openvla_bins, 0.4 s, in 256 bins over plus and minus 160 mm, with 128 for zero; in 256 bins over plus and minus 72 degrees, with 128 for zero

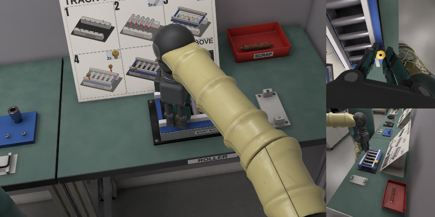R 38 21 1003, 7 66 75, -31 72 -61, 22. Camera 1700, -7 -66 -74

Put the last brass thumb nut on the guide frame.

128 128 128 129 143 145 30
